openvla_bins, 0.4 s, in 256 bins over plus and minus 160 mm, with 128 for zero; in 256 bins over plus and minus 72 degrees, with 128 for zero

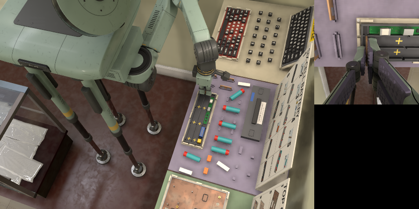R 190 -56 1286, 13 48 87, -32 85 -42, 2. Camera 1991, -12 -47 -87

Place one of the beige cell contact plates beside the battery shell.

129 131 134 128 129 128 0
